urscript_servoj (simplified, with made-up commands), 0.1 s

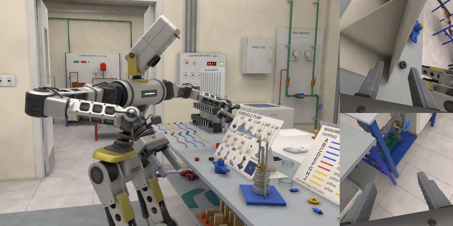R joints 72 91 -83 128 47 -48 -126, 453 -360 187, 72 1 -69, 1 -100 0, 65. L joints 98 104 -118 67 -30 90 -76, 271 541 158, 34 -76 -56, -59 -63 50, 40. Torso joints 408. Base. Camera 921 -1100 476, -53 84 -13, 84 54 1
right: servoj([1.2619, 1.5801, -1.4550, 2.2307, 0.8244, -0.8332, -2.1952])
right: rq_move(104)
left: servoj([1.7182, 1.8180, -2.0520, 1.1665, -0.5291, 1.5771, -1.3202])
left: rq_move(163)
set_torso([0.408])
set_base([0.000, 0.000, 0.0000])

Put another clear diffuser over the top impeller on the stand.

left: servoj([1.7164, 1.8136, -2.0461, 1.1463, -0.5289, 1.5962, -1.3245])
set_base([0.000, 0.000, 0.0004])
